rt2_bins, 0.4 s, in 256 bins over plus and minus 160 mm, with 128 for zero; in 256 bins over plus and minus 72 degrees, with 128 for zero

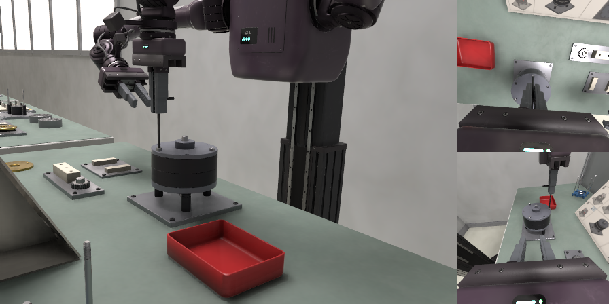R 386 -137 191, 0 88 -47, 100 0 0, 28. L 464 76 205, -1 0 -100, 0 -100 0, 5. Base. Camera 855 725 293, -64 -74 -22, -76 65 4

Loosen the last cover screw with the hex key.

0 128 128 128 128 128 128 191 128 129 129 127 127 123 255 128 128 128
